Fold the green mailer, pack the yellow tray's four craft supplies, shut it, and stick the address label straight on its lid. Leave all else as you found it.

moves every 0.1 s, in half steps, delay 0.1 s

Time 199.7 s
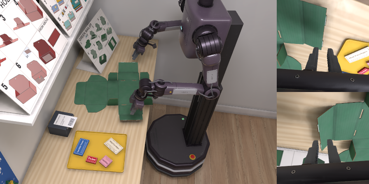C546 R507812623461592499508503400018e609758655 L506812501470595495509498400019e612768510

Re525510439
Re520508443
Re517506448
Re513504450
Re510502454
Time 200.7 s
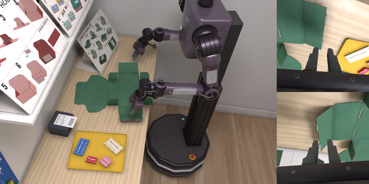C546 R507812622459591499508502400018e623759626 L504812502470595495509498400019e610768509

R578500440494498533500 L425498560501500498500
R577502442495498535500 L422500563504502498500
R567506449495500535500 L426502565503502495500
R560510456497500537500 L432508567502500490500
R552512463495500538500 L438516569503500482500
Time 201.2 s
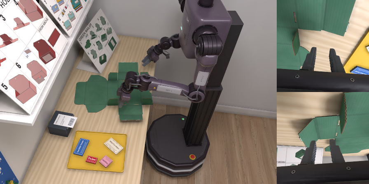C546 R525813608436577495508500400028e642741634 L486812517473596497509499400028e590770506

R548514465495500538500 L445522572503500478500
R544514468495500538500 L469514549503500485500
R542514471498500538500 L492504519
R544516472498500538500
R541518472495500538500
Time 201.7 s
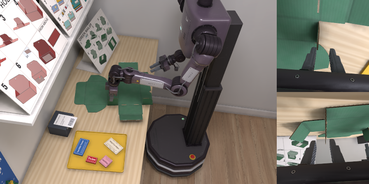C546 R538817599414550493508500400028e648733633 L474817531486599499509500400028e571767513

R525524478495500538500
R509530484497500537500
R494540488498500538500
R486544493498500535500
R489528495497498522500
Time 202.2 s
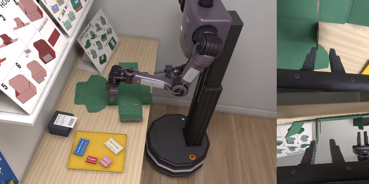C546 R543826593401514492508500400028e637747624 L474817530486599499509500400028e571767513

hold
R504500501500500500500
hold
hold
R500500500
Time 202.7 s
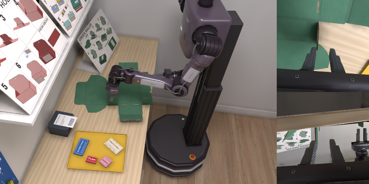C546 R542829593401507491509500400028e636749623 L474817530486599499509500400028e571767513

hold
L498500499
hold
hold
hold
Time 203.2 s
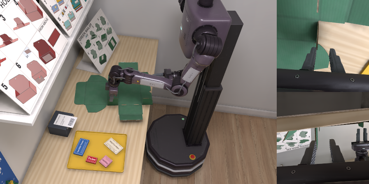C546 R542829593401507491509500400028e636749623 L474817530486599499509500400028e571767513

hold
Re504496488
Re506492480
Re505494479
hold
hold
